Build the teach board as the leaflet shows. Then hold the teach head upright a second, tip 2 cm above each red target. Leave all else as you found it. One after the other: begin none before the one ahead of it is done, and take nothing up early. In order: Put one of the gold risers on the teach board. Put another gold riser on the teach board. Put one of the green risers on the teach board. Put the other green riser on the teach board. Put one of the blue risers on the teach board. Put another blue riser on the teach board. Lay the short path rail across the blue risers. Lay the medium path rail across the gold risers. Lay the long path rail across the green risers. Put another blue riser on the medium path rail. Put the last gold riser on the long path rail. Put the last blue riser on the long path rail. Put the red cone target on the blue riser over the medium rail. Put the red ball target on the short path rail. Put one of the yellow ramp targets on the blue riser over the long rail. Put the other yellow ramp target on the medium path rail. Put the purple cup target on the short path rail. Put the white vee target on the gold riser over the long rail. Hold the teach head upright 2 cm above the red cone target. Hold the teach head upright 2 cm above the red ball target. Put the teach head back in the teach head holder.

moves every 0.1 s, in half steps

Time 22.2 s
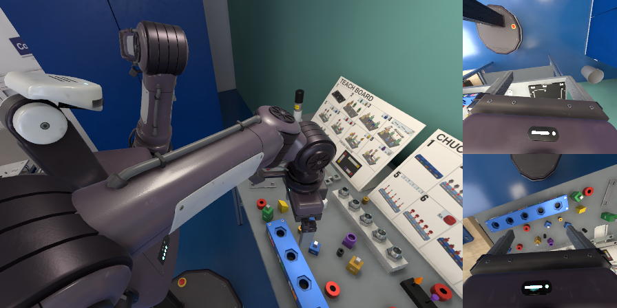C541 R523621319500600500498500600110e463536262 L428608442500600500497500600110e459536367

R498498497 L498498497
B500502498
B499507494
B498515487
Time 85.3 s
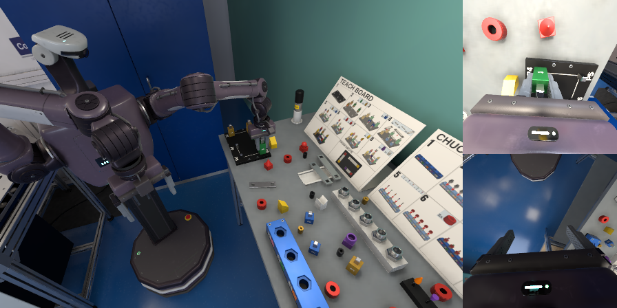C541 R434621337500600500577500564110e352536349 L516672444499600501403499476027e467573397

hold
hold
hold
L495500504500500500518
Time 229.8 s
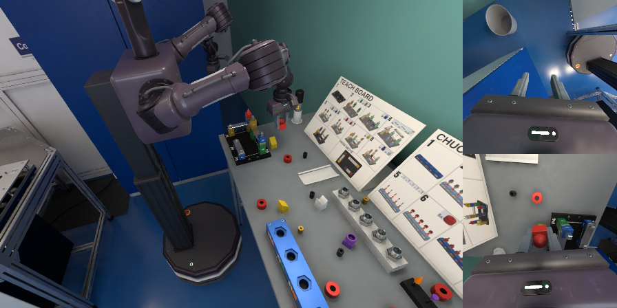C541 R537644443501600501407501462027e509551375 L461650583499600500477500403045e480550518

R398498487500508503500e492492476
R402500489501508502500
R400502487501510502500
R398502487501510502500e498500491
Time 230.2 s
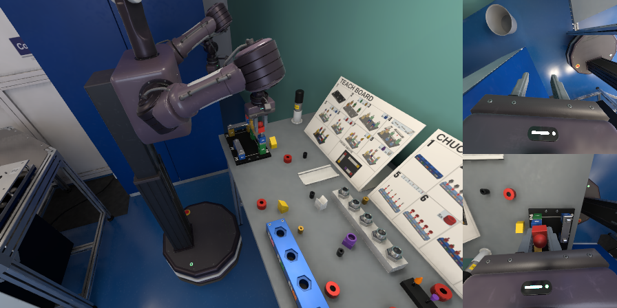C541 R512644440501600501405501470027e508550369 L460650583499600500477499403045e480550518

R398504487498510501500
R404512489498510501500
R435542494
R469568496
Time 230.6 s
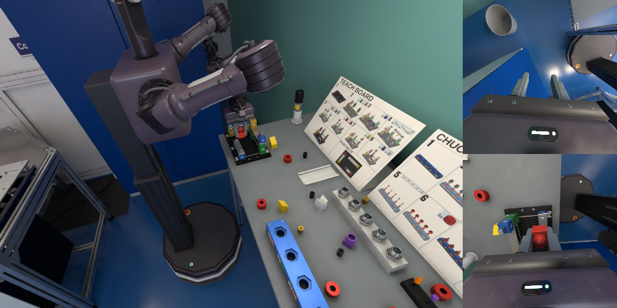C541 R493648439501600500403501476027e509552371 L460650583499600500477500403045e480550518

R489568496
R499552496e510526513
R500532497
R498516497
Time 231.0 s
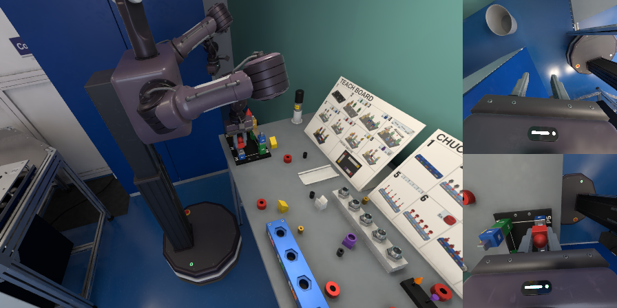C541 R492660438500600500403500476027e512559375 L461650583499600500477500403045e480550518

R496506498
hold
hold
hold
hold
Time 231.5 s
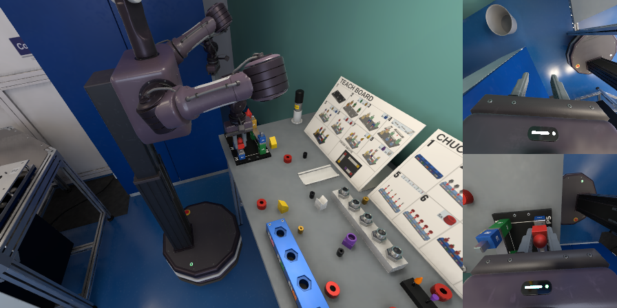C541 R492661438500600500403500476027e512560375 L461650583499600500477499403045e480550518

hold
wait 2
R499502498
R499508498
R498510497
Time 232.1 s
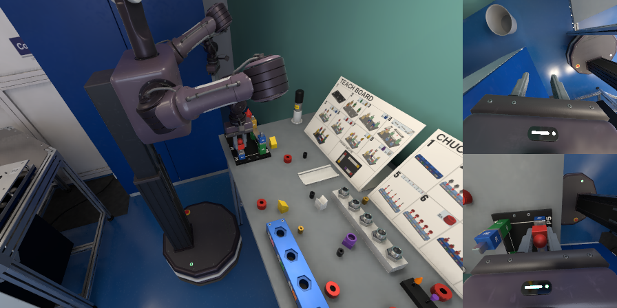C541 R492663438500600500403500476027e512560375 L461650583499600500477500403045e480550518

R499510498
R499510498502502499500
R498510497
R498510497500500500500
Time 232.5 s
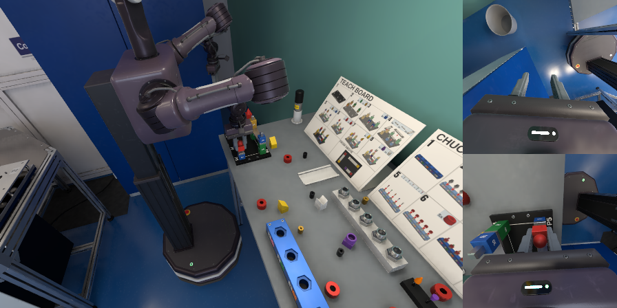C541 R492665438500600501403501477027e512562375 L461650583499600500477500403045e480550518

R499508498
R499508498
R499508498
R499508498
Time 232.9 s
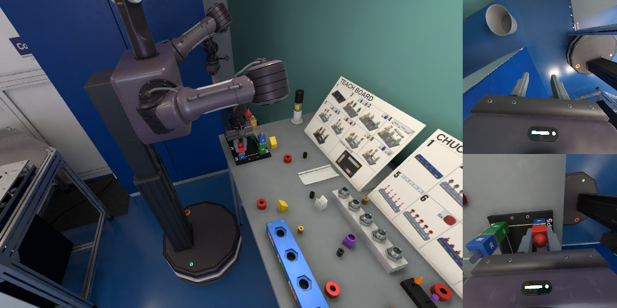C541 R492667438500600500403500476027e513563376 L461650583499600500477500403045e480550518

R498508497
R498508497
R498508497
R498498497
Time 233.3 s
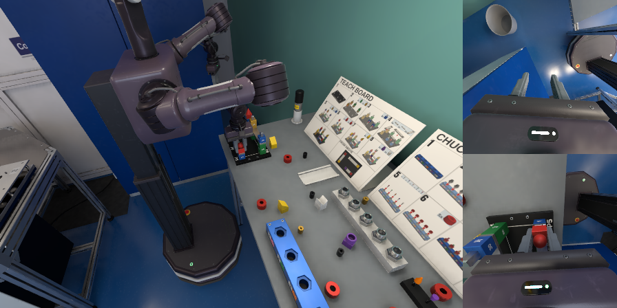C541 R492668438500600501403500476027e513564376 L460650583499600500477500403045e480550518

hold
hold
R499500498
hold
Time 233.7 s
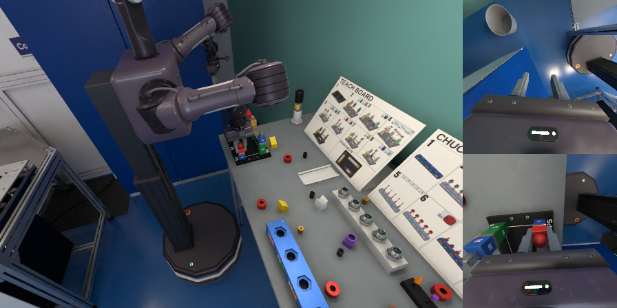C541 R492668438500600500403500476027e513564376 L461650583499600500477499403045e480550518

hold
R499500498500500500519
hold
hold
hold
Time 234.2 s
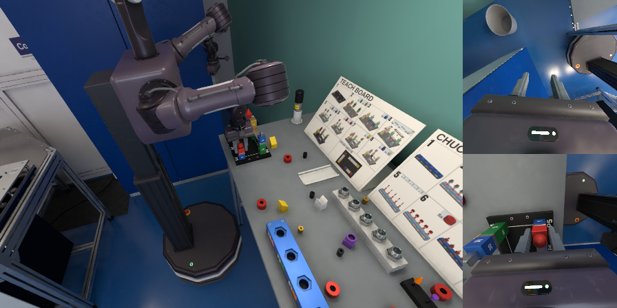C541 R492668438500600500403500476043e513564376 L461650583499600500477500403045e480550518

R498498497
hold
hold
hold
R499490498
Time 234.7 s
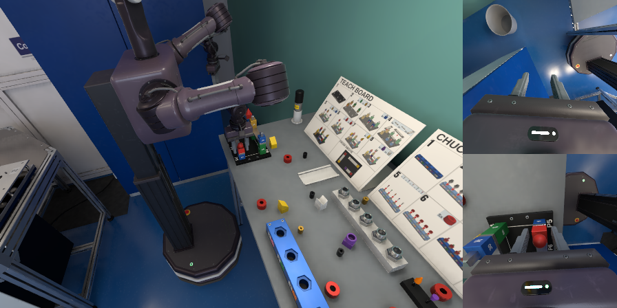C541 R492668438500600500403500476046e513564376 L461650583499600500477500403045e480550518

R499478498
R499462498
R499448496
R503438488
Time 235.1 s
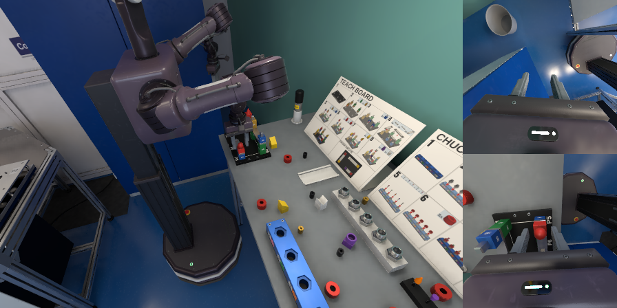C541 R492660438500600500403500476046e512560374 L461650583499600500477499403045e480550518

R508440471
R521466444500498500500e477478432
R535494421500496500500
R541508412500494500500
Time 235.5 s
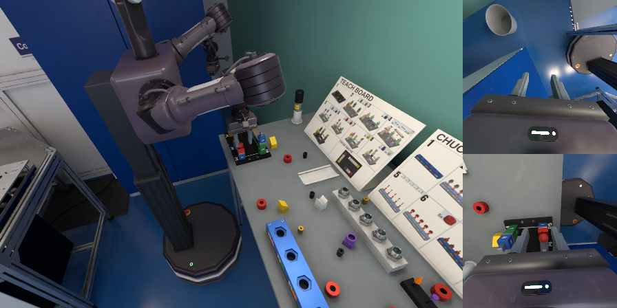C541 R497652428500600501403500475046e507555359 L460650583499600500477499403045e480550517

R541512409498494501500
R540514410498496501500
R540514410500496500500e453518420
R540514410499496498500
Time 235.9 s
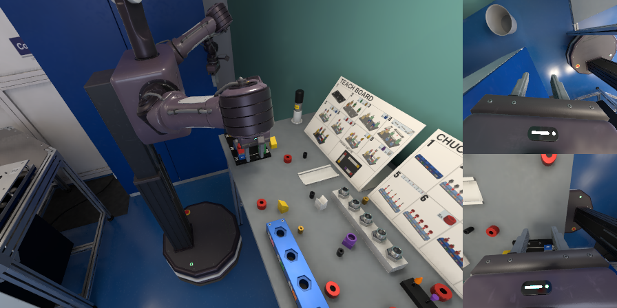C541 R507655408499600501404499471046e497560339 L461650583499600500477499403045e480550518

R540512410499496498500
R541512409499494498500
R543512408500494500500
R544510409500496500500e456518461
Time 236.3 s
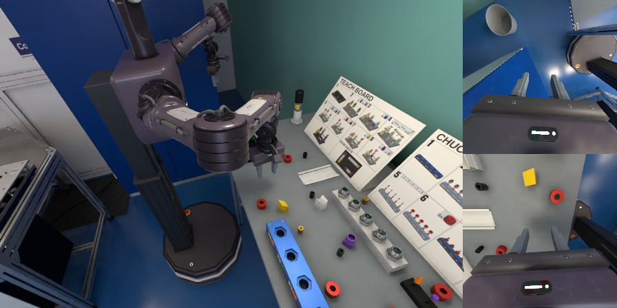C541 R516658388499600501405500467046e485566325 L461650582499600500477500403045e480550518

R544510412499496498500
R540520417499494498500
R535530424
R523540450499498498500e494522495
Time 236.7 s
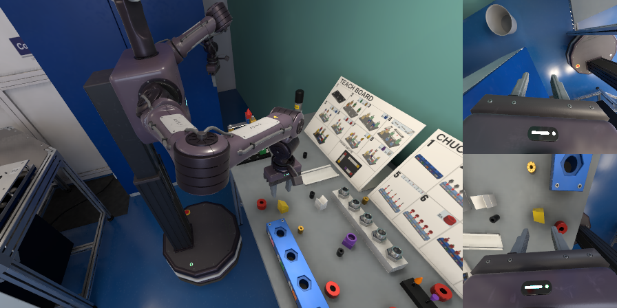C541 R526663369499600501407500464046e477570319 L461650582499600500477500403045e480550518

R509548478
R501548494e515520506
R498542501
R494542502e513520508
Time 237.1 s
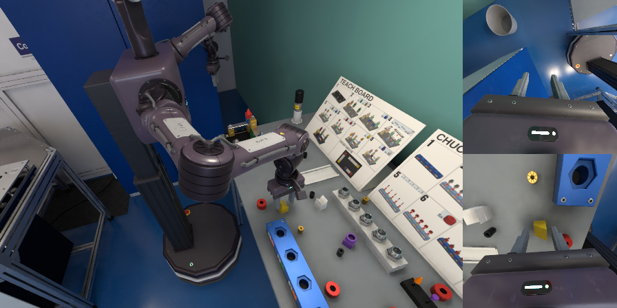C541 R527674366500600500407500464046e478575319 L461650582499600500477500403045e480549518

R497538500
R497528500
R498516501
R498508501
